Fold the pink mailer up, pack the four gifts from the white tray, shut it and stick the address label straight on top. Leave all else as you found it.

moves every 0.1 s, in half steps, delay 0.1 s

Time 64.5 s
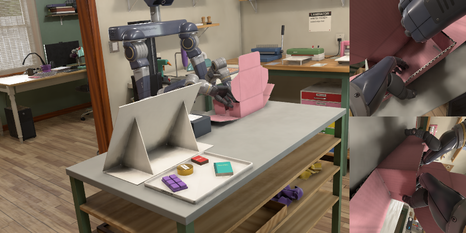C515 R559614706560557444568500573000t516538625i521551625m504552624r488544618l473549609e450615741 L562624744490599509432486572070t515492624i521409625m504406624r487413622l472411609e539612821

Lt500497500
Li500499500
Rt501515495i499491497m501497499 Lt500499500i500499500
Rt501514495 Lt500501500
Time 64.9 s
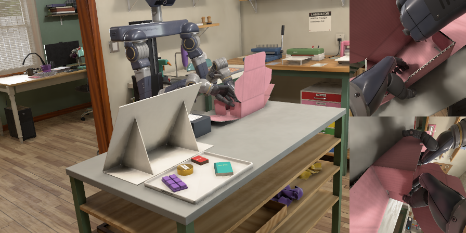C515 R560613705561557445568499573000t516539624i521552626m504552625r488544619l473549609e450615740 L563624743489599510432486572065t515490624i521411625m504409625r487414622l473412609e539612821

R502518498502498506500i499492497 Li500499500
R502514498495492512500t500513495m500497498 Lt500502500i500499500m500499500
R502510498489488517500
R502508500487486519500i500491496
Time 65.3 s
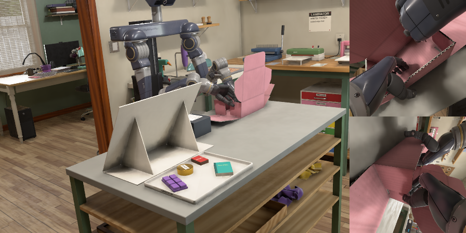C515 R560613705560558445565504576000t516540624i520553626m504552625r488543619l473549609e451614739 L563624743489599510432485572067t515492624i521410625m504410625r487414622l473412609e539612821

R502506500487484519500t500512496i500490496
R500506500485484517500i500489496r499505503
R500506500487488515500
R500504500492492508500m500500501r500501501 L498506502i500498500
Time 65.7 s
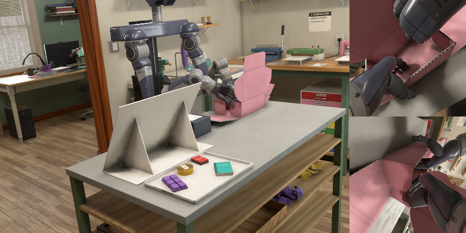C515 R560613705559558445555520581000t517539624i521554626m504551624r488547621l473549609e456613735 L563624743489599510432485572068t515493624i521411625m504410625r487414622l473412609e539612821

Ri499490496m500499500
hold
R502506500500500502500
hold
hold
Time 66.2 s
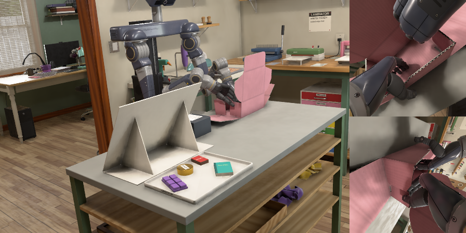C515 R560613705559559445553523581000t517539625i520553626m504550624r488547622l473549609e457613734 L563624743489599509432486572068t515493624i521410625m504409625r487414622l473412609e539612821

R500512500 L500510502
R500520498 Lt500500501
R502528496 L500510502502500502500
R502534492502500502500
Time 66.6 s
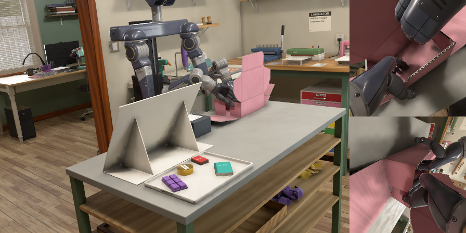C515 R560615706560558445553523581000t516539625i520553626m504550624r488547622l473549609e456613735 L563624744490599509432486572070t515494624i521409625m504409625r487414622l473412609e538612822

R501540490504502502500
R503540488508506502500
R505538490518514499500 Lt500497500i499500500m500500501
R504534492528520496500
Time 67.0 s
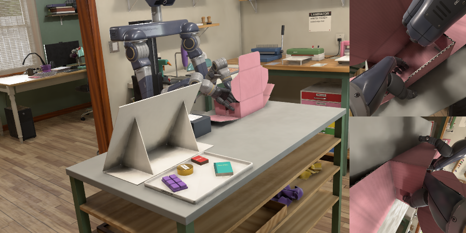C515 R560619705558560445557518580000t515539624i520553626m504551624r488547622l473549609e454613736 L563624744490599509432486572070t515494625i521410625m504409625r487414622l473412609e538612822

R504532492532522496500r500498499
R504530492526520497500 Lt500499500
R504524492512512497500t505513495i500492497r501495497l500499500 Li500499500
R501520490502504498500t504513495r501496498
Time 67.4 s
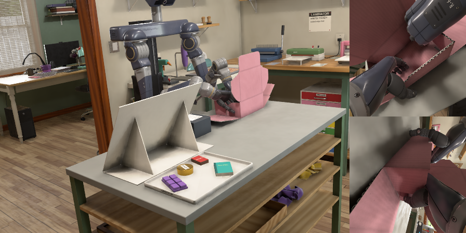C515 R560622704554567449568500573000t512538624i520551625m504552625r486550623l472550610e453614738 L563624744490599509432487572068t515492625i521410625m504409625r487414622l473412609e538612822

R501520490500502500500
L500510500
Lt500501500
hold
R501518490500502498500t505519493i499491496m500497498
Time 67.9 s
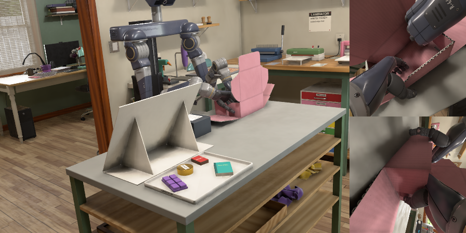C515 R560622704554566449568500573000t512538624i521551625m504551625r486550623l472550610e452614739 L563624743490599509432487572068t515493625i521410625m504409625r487414622l473412609e538612822

R503514488496502494500t506529487i499485493m500495497r502494497l501498499
R505512488492502492500t507533484i499483492m501494496r502493497 L498494502
R503512490 L492444508
R501512490498500496500 L493396514500502502500t500496500i500502500m500502500
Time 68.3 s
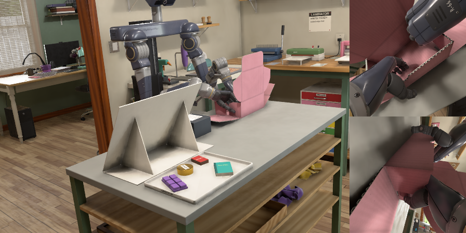C515 R561621704556563446569500573000t512539624i518551625m504551624r487550623l472550610e451614739 L562622744489599510432485572069t515493625i521409625m504409625r487414622l473412609e539612821

R502514492 L503386524494506496500t500490500i500505501m500503500
Ri501482492 L520398537488510493500t500496500i500505500m500505500r500505500l500505500
L541416554481516489500t500497500i500504500m500506500
L558438567475524485500t500497500i500508500m500510500r500510500l499509500e495504554
